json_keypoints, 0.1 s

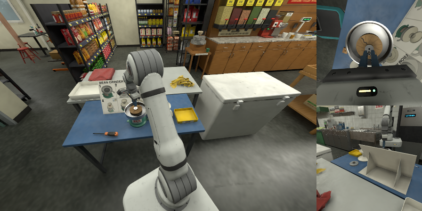R 622 -28 995, 0 0 -100, 98 17 0, 10. Camera -4 110 1558, 64 -35 -68, -48 -88 0
{"arm": {"points": [622.1, -27.4, 1114.9, 607.2, -30.1, 994.9, 636.7, -25.0, 994.9]}}

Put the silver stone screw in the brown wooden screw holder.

{"arm": {"points": [622.0, -27.6, 1117.9, 608.4, -30.1, 998.0, 635.6, -25.4, 997.9]}}
